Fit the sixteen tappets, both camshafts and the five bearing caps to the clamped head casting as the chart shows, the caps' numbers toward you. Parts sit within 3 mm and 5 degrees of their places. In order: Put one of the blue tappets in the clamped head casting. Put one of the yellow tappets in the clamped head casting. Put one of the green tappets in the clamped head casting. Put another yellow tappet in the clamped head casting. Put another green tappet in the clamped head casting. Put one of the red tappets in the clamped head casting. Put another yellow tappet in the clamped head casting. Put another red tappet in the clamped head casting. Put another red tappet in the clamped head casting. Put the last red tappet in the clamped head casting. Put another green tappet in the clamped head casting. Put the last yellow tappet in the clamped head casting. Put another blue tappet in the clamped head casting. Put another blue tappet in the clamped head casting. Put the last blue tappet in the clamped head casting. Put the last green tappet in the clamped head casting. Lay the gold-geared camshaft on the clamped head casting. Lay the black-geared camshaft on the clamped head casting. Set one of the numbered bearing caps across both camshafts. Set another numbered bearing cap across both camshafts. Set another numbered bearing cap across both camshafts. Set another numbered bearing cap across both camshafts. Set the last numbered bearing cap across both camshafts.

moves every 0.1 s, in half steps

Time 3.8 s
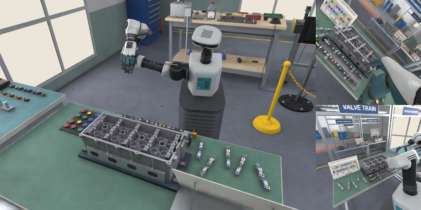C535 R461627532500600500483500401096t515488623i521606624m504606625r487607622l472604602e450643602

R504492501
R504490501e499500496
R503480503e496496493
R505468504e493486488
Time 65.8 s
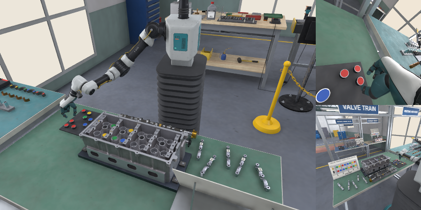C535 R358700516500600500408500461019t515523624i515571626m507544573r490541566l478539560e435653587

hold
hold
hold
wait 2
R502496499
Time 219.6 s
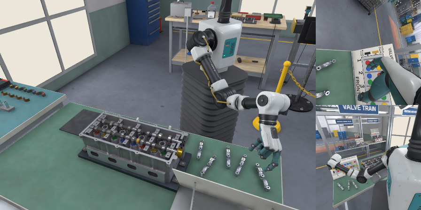C535 R596663394463593498534512407076t515504625i524593626m506596626r490540566l479539560e583650483

R542496537498468491500t500509500i500489500m500489500
R537498531501464488500t500510500i500489500m500488500
R534498528503464488500t500510499i500489500m500488500
R534502528503464488500t500509500i500489500m500488500
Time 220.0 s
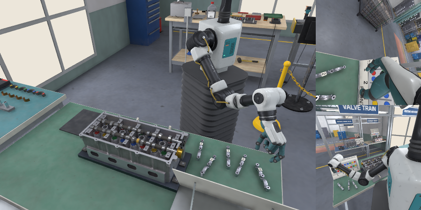C535 R604663400472596491557509419050t515515625i524579626m506581625r490540566l479539560e583654487

R534508528503464488500t500509500i500488500m500488500
R530518525503462488500t500509500i500494500m500493500
R525524522505462489500t500503500i500496500m500495500
R520532518506464487500m500499500
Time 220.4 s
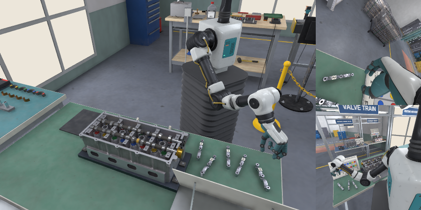C535 R610668405483598488578506437033t515523625i524570626m506571625r490540566l479539560e580657489

R515534515506464487500t501505499i500495499m500496499r500501499l500501499
R513538512507464490500t500502500i500499500m500499500r500501500l500501500
R512538510507464490500t501507498i500497499m500497499r500500499l500500499
R508540509509464490500t500499500i500502500m501500500r500500501l501500500
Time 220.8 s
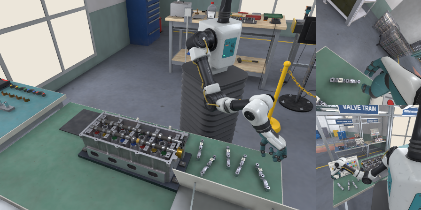C535 R613677407494599489592502460025t515527624i524567625m506568625r490540566l478539559e573659488

R507540506509462492500
R505540504509462492500l500500501
R503540503509464492500
R503550503510466493500
